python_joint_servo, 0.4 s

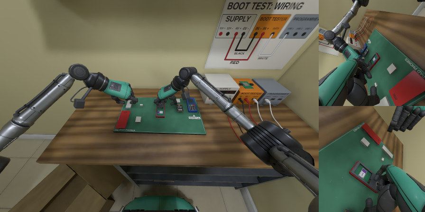R joints 64 21 -48 78 67 -79 -50, 579 -39 28, 13 -12 -98, 6 99 -12, 30, tips 16 16 107, 16 78 108, 6 43 74, -10 40 66, -22 39 60. L joints 52 49 -35 106 86 -74 -61, 525 149 98, 34 -4 -94, 5 100 -2, 11, tips 18 -29 107, 17 -65 108, 6 -43 74, -10 -40 66, -22 -39 59. Torso joints 204. Base. Head 0 36. Camera 162 0 453, 70 0 -72, 0 -100 0
right.servo_j([1.108, 0.360, -0.838, 1.361, 1.178, -1.384, -0.871])
right.gripper.move(0.030)
right.move_thumb(0.016, 0.016, 0.107)
right.move_index(0.016, 0.078, 0.108)
right.move_middle(0.006, 0.043, 0.074)
right.move_ring(-0.010, 0.040, 0.066)
right.move_little(-0.022, 0.039, 0.060)
left.servo_j([0.903, 0.849, -0.612, 1.845, 1.495, -1.286, -1.071])
left.gripper.move(0.011)
left.move_thumb(0.018, -0.029, 0.107)
left.move_index(0.017, -0.065, 0.108)
left.move_middle(0.006, -0.043, 0.074)
left.move_ring(-0.010, -0.040, 0.066)
left.move_little(-0.022, -0.039, 0.059)
torso.move(0.204)
base.move(0.000, 0.000, 0.000)
head.move(0.000, 0.627)

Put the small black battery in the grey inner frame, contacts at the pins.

right.servo_j([1.047, 0.528, -0.738, 1.470, 1.328, -1.378, -1.021])
right.gripper.move(0.025)
right.move_thumb(0.016, 0.020, 0.106)
right.move_index(0.016, 0.074, 0.107)
right.move_middle(0.006, 0.044, 0.074)
right.move_ring(-0.010, 0.040, 0.065)
right.move_little(-0.021, 0.039, 0.059)
left.servo_j([0.903, 0.848, -0.613, 1.844, 1.494, -1.286, -1.072])
left.move_thumb(0.018, -0.028, 0.107)
left.move_ring(-0.010, -0.041, 0.065)
left.move_little(-0.021, -0.039, 0.059)
